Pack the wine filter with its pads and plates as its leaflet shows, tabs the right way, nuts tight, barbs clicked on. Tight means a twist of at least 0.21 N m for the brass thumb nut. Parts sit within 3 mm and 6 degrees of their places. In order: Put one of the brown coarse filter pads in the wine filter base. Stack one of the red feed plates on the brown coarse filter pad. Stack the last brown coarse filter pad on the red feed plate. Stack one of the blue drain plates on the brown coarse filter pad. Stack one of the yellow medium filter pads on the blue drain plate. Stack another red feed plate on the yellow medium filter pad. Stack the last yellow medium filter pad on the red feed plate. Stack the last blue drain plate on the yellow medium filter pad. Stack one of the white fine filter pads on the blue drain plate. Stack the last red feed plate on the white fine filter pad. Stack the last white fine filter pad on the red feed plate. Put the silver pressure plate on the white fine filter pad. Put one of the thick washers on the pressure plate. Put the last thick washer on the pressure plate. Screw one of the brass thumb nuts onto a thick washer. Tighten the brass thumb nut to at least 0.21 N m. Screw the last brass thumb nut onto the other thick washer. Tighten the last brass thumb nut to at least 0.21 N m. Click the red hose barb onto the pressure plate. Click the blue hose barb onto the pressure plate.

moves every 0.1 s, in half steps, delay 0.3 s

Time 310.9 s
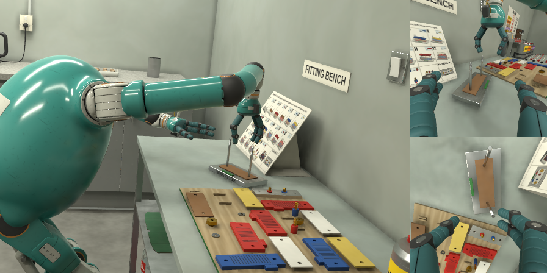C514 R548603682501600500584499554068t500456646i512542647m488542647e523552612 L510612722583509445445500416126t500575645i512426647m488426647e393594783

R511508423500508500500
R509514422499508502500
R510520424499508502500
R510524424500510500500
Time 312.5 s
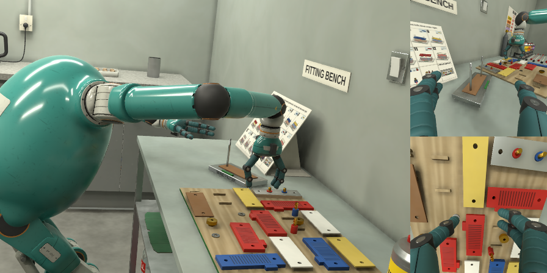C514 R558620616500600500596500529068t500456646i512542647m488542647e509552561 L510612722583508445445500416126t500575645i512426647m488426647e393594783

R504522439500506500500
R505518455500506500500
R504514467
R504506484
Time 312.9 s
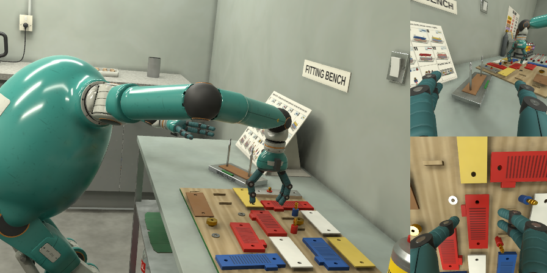C514 R560627600500600500597500523068t500456646i512542647m488542647e504551554 L510612722583509445445500416126t500575645i512426647m488426647e393594783

hold
R500500500
hold
hold
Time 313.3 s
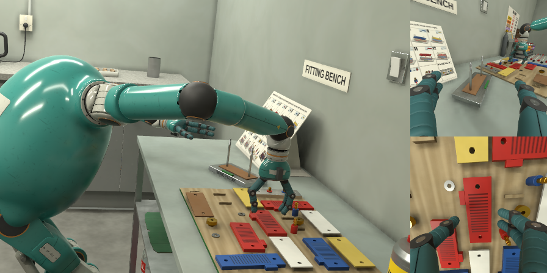C514 R560630593500600500598500520068t500456646i512542647m488542647e501551552 L510612722583509445445500416126t500575645i512426647m488426647e393594783

R500502500t500501500
R502506501
R502510501i500499500
R502512501
R502510501t500502500i500498500m500498500
R502510501499500497500t500501500i500499500m500499500
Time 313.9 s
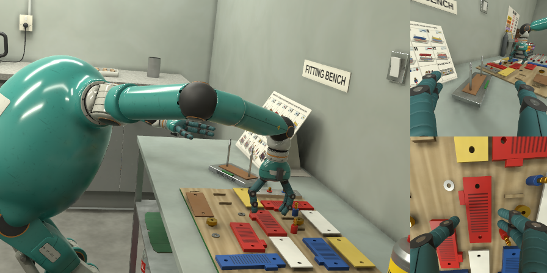C514 R561630593500600500598500520068t500457646i512542647m488542647e502551552 L510612722583509445445500416126t500575645i512426647m488426647e393594783

R500512500
R498512499500500500500
R500510500
R500510500
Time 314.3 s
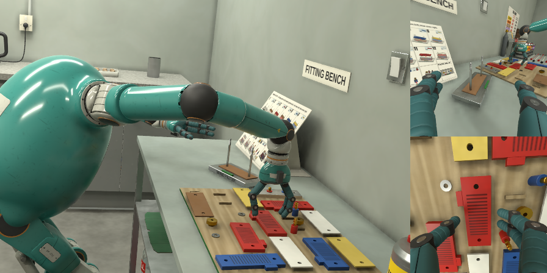C514 R561633593500600500598500520066t500458646i512541647m488541647e502552552 L510612722583509445445500416126t500575645i512426647m488426647e393594783

R500512500
R500512500
R502508501
R502506501
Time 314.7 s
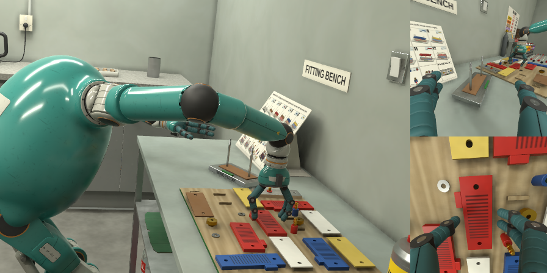C514 R561635593500600500598500520066t500458646i512541647m488541647e503552553 L510612722583509445445500416126t500575645i512426647m488426647e393594783

hold
R500502500
R500502500
R500504500
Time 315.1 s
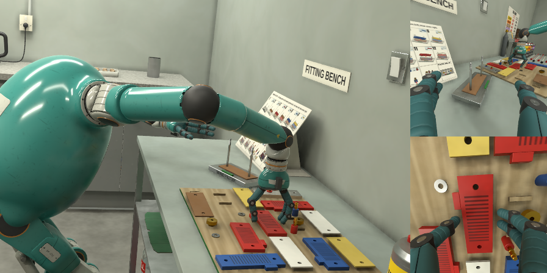C514 R561637593500600500598500520066t500458646i512541647m488541647e503553553 L510612722583509445445500416126t500575645i512426647m488426647e393594783

hold
R500502500
R500502500
R500504500
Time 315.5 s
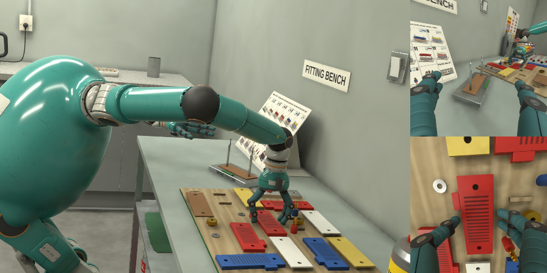C514 R561638593500600500598500520066t500458646i512541647m488541647e503553553 L510612722583509445445500416126t500575645i512426647m488426647e393594783

hold
R500500500
Ri500501500
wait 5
Rt500504500i500496500m500496500
Rt500505500i500495500m500495500
Rt500505500i500495500m500495500
Rt500505500i500495500m500495500
Rt500505500i500495500m500495500
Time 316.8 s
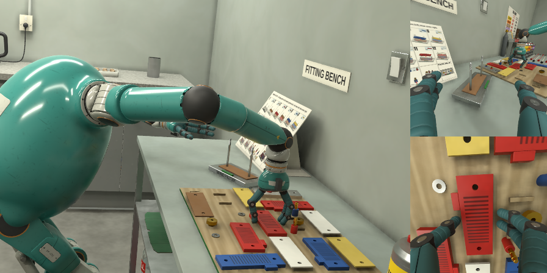C514 R561638593500600500598500520062t500460646i512540646m488539647e503553553 L510612722583509445445500416126t500575645i512426647m488426647e393594783

Rt500505500i500495500m500495500
Rt500501500i500499500m500499500
Rt500505499i500497500m500497500
Rt500510498i500493499m500493499
R498498499t500512497i500491498m500491498
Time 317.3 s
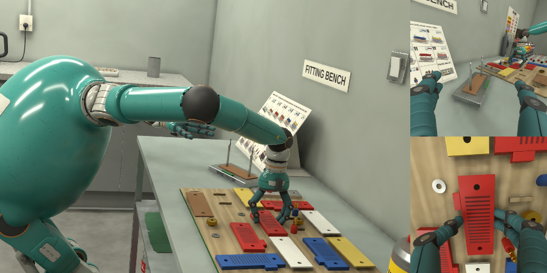C514 R561638593500600500598500520053t500464646i512535647m488535647e503553553 L510612722583509445445500416126t500575645i512426647m488426647e393594783

R498486499
R502470501t500512498i500490499m500490499
R503456503i500491499m500491499
R500446504
R499446513500498500500
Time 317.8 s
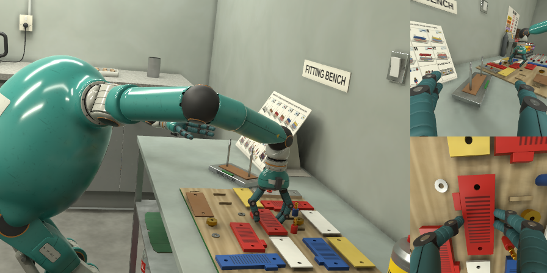C514 R561637593500600500598500520051t500466645i512534646m488534646e503553553 L510612722583509445445500416126t500575645i512426647m488426647e393594783

R497454525
R494462543500496500500
R490468554499494502500
R490470560499492502500
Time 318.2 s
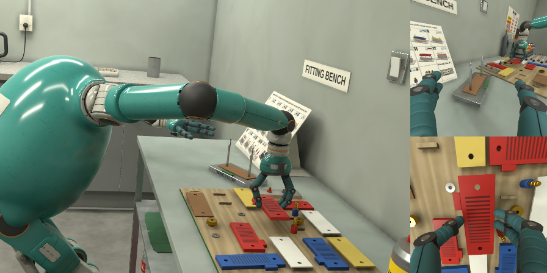C514 R561625595501600500598499521051t500466646i512534647m488534647e501551552 L510612722583508445445500416126t500575645i512426647m488426647e393594783

R491472561500492500500
R491472561500492500500
R490472560500492500500
R490470560500494500500
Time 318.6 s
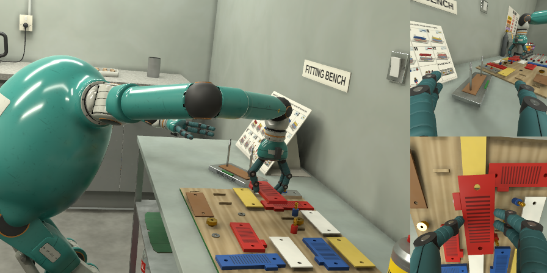C514 R559618607500600500597500525051t500466646i512534647m488534647e504551555 L510612722583509445445500416126t500575645i512426647m488426647e393594783

R492470559500494500500
R492470559500492500500e522496537
R491472561500492500500
R491472561500494500500
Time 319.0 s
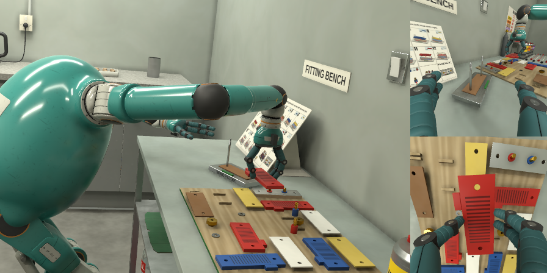C514 R557612620500600500595500530051t500466646i512534647m488534647e509552561 L510612722583509445445500416126t500575645i512426647m488426647e393594783

R491474561502494501500
R492478559501492503500
R493482562500492500500
R494488564500492500500
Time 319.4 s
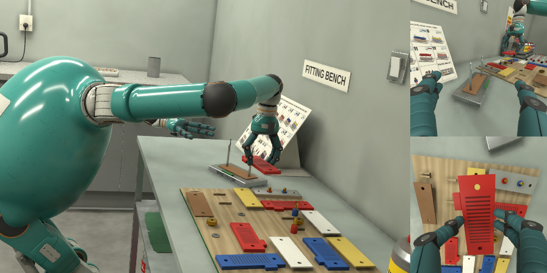C514 R555606633500600500594500535051t500466646i512534647m488534647e514552569 L510612722583509445445500416126t500575645i512426647m488426647e393594783

R494492566500492500500
R491496567500492500500
R489500567500490500500
R490502565500490500500e513498554
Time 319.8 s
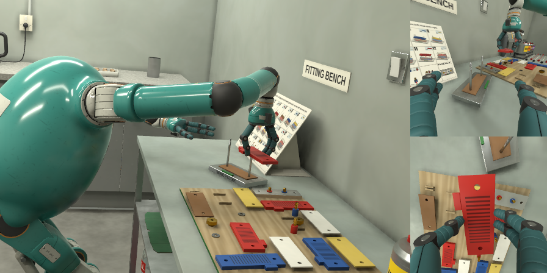C514 R554602646499600500591501541051t500466646i512534647m488534647e519552579 L510612722583509445445500416126t500575645i512426647m488426647e393594783

R493502564501492498500
R492502565501492498500
R490504565500490500500
R491498567500490500500
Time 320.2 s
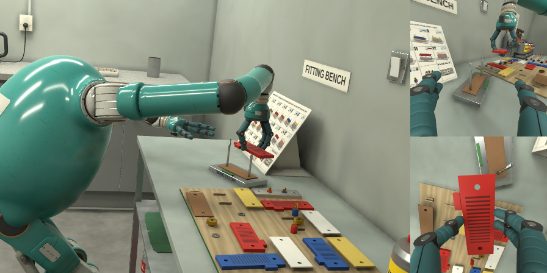C514 R552602661500600500588500547051t500466646i512534647m488534647e522553591 L510612722583508445445500416126t500575645i512426647m488426647e393594783

R490500569500492500500
R489502567501492498500
R489500567503490499500
R491500563502490501500e494496560
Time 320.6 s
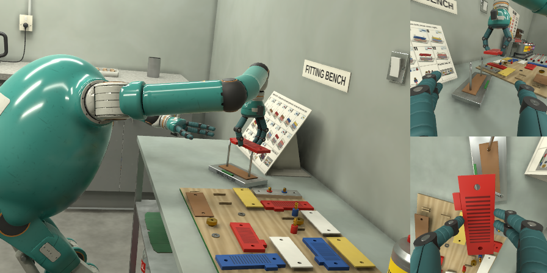C514 R550602675500600499585501553051t500466646i512534647m488534647e524554604 L510612722583508445445500416126t500575645i512426647m488426647e393594783

R491504561500492500500
R492508559
R492512555500498500500
R494512543
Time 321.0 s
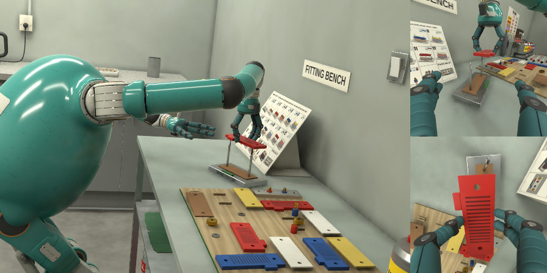C514 R548603689500600500581500559051t500466646i512534647m488534647e523554618 L510612722583509445445500416126t500575645i512426647m488426647e393594783

R495510528
R497504514501500498500
hold
hold
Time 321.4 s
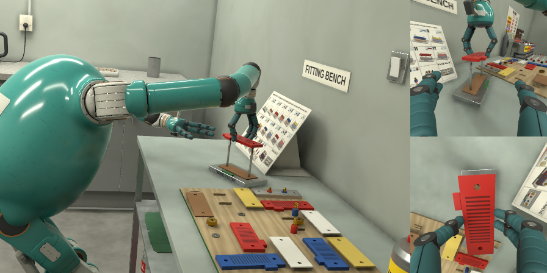C514 R546605700499600500580501560051t500466646i512534647m488534647e521555630 L510612722583509445445500416126t500575645i512426647m488426647e393594783

hold
hold
R501500498
R503502499
R503502499
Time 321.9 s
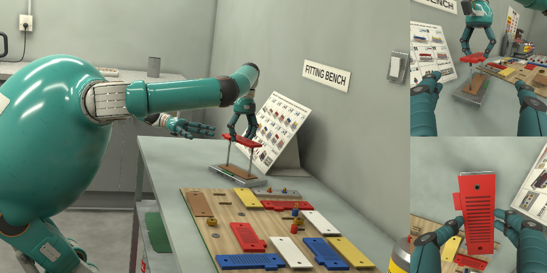C514 R546606701500600500580500560051t500466646i512534647m488534647e520556631 L510612722583509445445500416126t500575645i512426647m488426647e393594783

R500504500
hold
R498504499
R501504498
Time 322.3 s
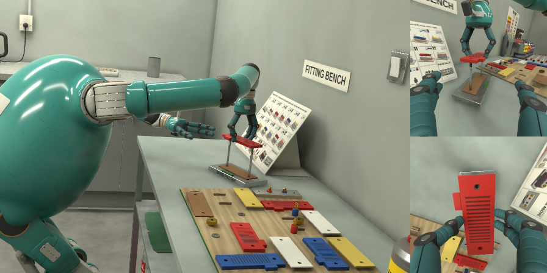C514 R546606701500600500580500560051t500466646i512534647m488534647e520556631 L510612722583509445445500416126t500575645i512426647m488426647e393594783

R501506498
R500506500
R500504500
R500504500
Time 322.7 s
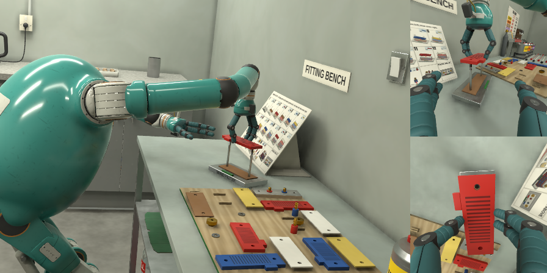C514 R546607700500600500580500560051t500466646i512534647m488534647e521556631 L510612722583509445445500416126t500575645i512426647m488426647e393594783

R500508500
R500510500
R500510500
R501510498
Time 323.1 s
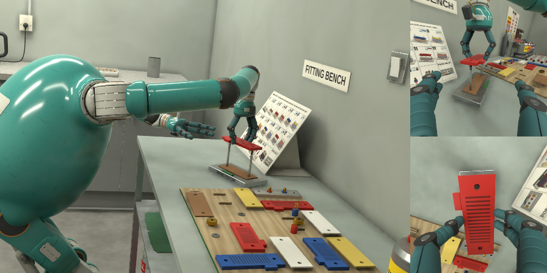C514 R546608700500600500580500560051t500466646i512534647m488534647e521557630 L510612722583509445445500416126t500575645i512426647m488426647e393594783

R501512498
R501512498
R500510500
R500510500
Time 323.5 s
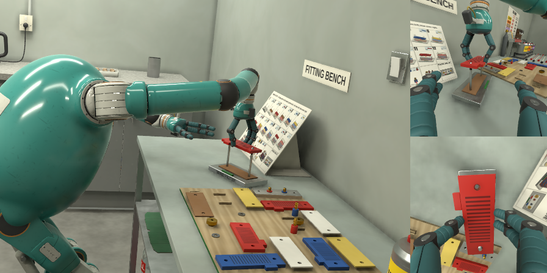C514 R546611700500600500580500560051t500466646i512534647m488534647e521558630 L510612722583509445445500416126t500575645i512426647m488426647e393594783

R500512500
R501512498
R501510498
R501510498
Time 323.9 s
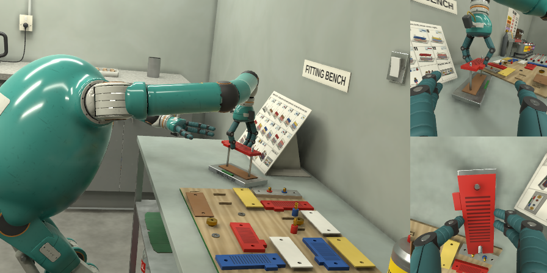C514 R546613700500600500580500560051t500466646i512534647m488534647e521559630 L510612722583509445445500416126t500575645i512426647m488426647e393594783

R500512500
R500512500
R500512500
R500510500
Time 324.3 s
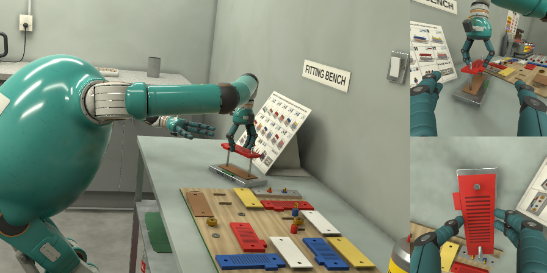C514 R546615700500600500580500560051t500466646i512534647m488534647e521561630 L510612722583509445445500416126t500575645i512426647m488426647e393594783

R500510500
R500510500
R500512500
R500512500e500498500
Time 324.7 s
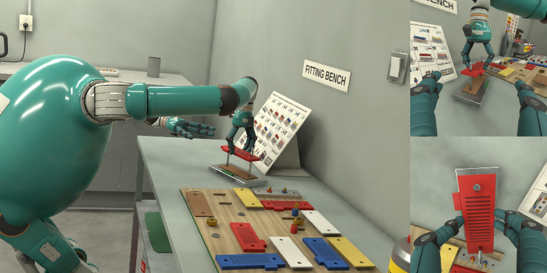C514 R546618700500600500580500560051t500466646i512534647m488534647e521562630 L510612722583509445445500416126t500575645i512426647m488426647e393594783

R500510500
R502508501
R501512498
R501512498
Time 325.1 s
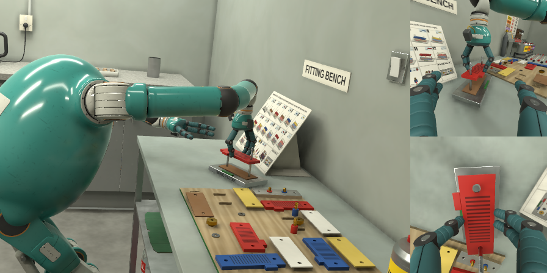C514 R546621700500600500580500560051t500466646i512534647m488534647e521563630 L510612722583509445445500416126t500575645i512426647m488426647e393594783

R500512500
R500512500
R501512498
R501510498
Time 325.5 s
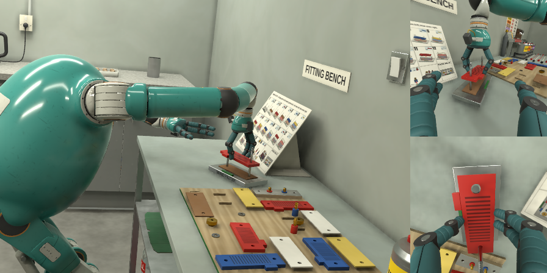C514 R546623700500600500580500560051t500466646i512534647m488534647e521563630 L510612722583509445445500416126t500575645i512426647m488426647e393594783

R501510498
R501510498
R501512498
R501512498
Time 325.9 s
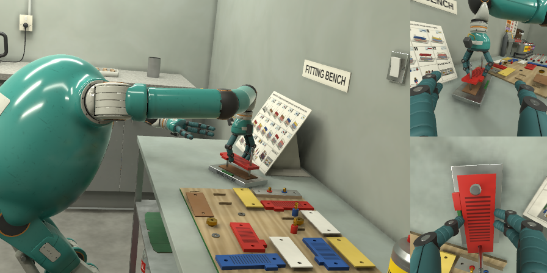C514 R546625700500600500580500560051t500466646i512534647m488534647e522565630 L510612722583509445445500416126t500575645i512426647m488426647e393594783

R501512498
R500512500
R500512500
R500510500
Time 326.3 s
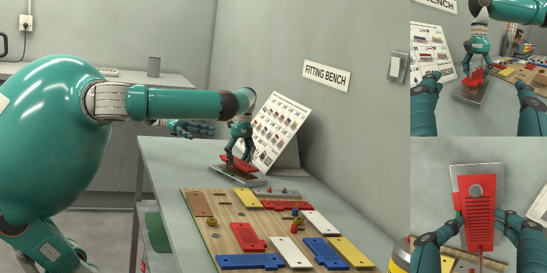C514 R546627700500600500580500560051t500466646i512534647m488534647e522566629 L510612722583509445445500416126t500575645i512426647m488426647e393594783

R500510500
R500510500
R500510500
R500510500
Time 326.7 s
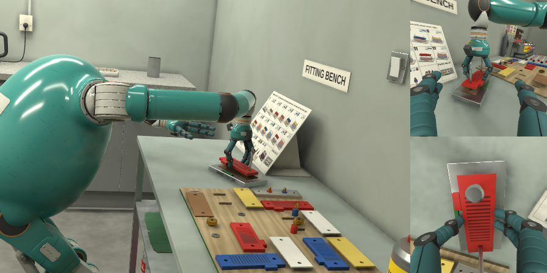C514 R546630700500600500580500560051t500466646i512534647m488534647e522567630 L510612722583509445445500416126t500575645i512426647m488426647e393594783

R500510500
R501508498
R501506498
R500504500
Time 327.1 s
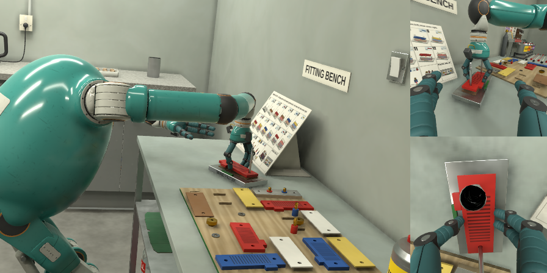C514 R546632700500600500580500560051t500466646i512534647m488534647e522569630 L510612722583509445445500416126t500575645i512426647m488426647e393594783

R500504500
R500504500
hold
R500502500
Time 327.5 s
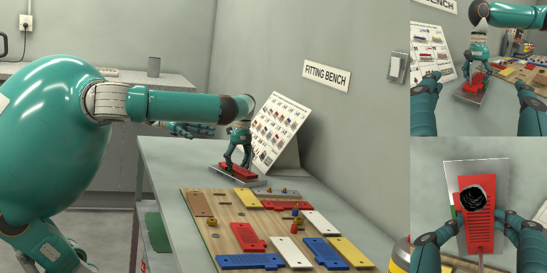C514 R546634700500600500580500560051t500466646i512534647m488534647e522569630 L510612722583509445445500416126t500575645i512426647m488426647e393594783

hold
R500502500
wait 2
Rt500506499i500495499m500495499
Rt500501500i500499500m500500501
Rt500499500i500502500m500502500
Rt500497500i500503500m500503500
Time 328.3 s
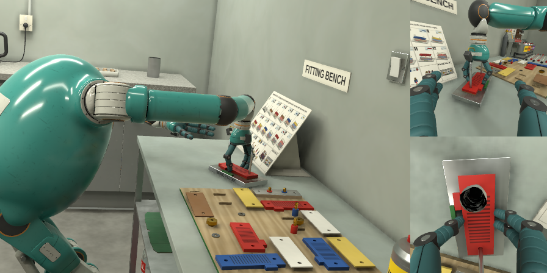C514 R546634700500600500580500560051t500466646i512534647m488534647e521570630 L510612722583509445445500416126t500575645i512426647m488426647e393594783

Rt500496500i500504500m500504500
Rt500495500i500504500m500504500
Ri500502500m500502500
Rt500496500i500501500
Rt500495500
hold
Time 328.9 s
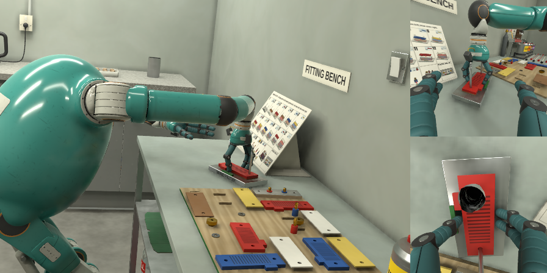C514 R546634700500600500580500560060t500462646i512539647m488539647e521570630 L510612722583509445445500416126t500575645i512426647m488426647e393594783

Rt500495500
Rt500494500
hold
Rt500494500
Rt500493500
R498492499i500501500m500501500
R498476499t500493500
R499456497
R500438500t500501500i500501500
R500428500i500502500m500502500e500458500
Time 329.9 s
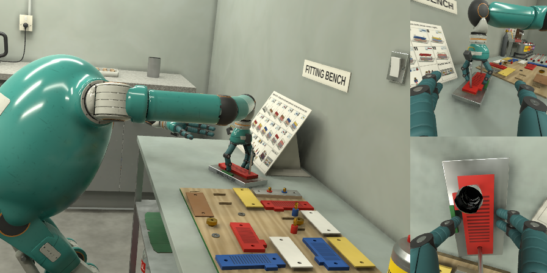C514 R546633700500600500580500560065t500457645i512540647m488540647e521570630 L510612722583509445445500416126t500575645i512426647m488426647e393594783

R500422500t500503500
R499420497t500501500i500502500
R497420497
R492440482499502502500
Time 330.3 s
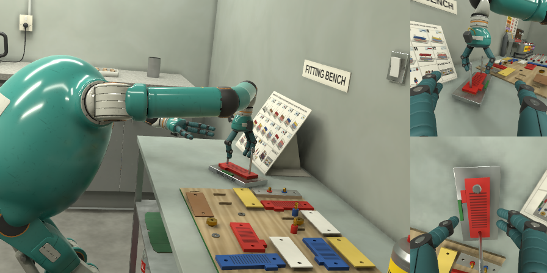C514 R546620700500600500580500560067t500456645i512541647m488541647e522563629 L510612722583509445445500416126t500575645i512426647m488426647e393594783

R485464462499506502500
R477484442500510500500
R472494429500510500500e512488419
R469500424499510502500
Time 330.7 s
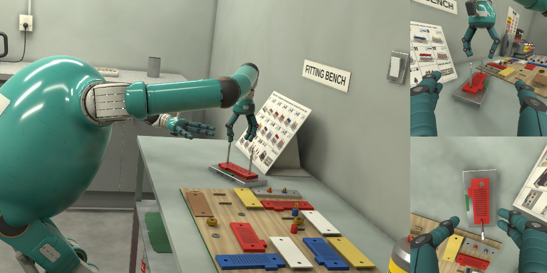C514 R544605697500600500581500559068t500457645i512542647m488541647e521556628 L510612722583508445445500416126t500575645i512426647m488426647e393594783

R469502424499512502500
R469504426499512502500
R471502426499512502500
R471504425499510502500
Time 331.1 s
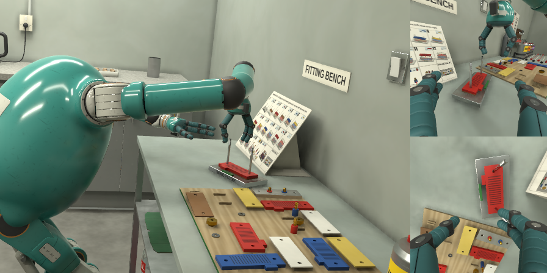C514 R538604682500600500585500552068t500457645i512542647m488541647e524553612 L510612722583508445445500416126t500575645i512426647m488426647e393594783

R471506425499510502500
R471514426499512502500
R472524429502512501500e478494425
R473532432502510501500
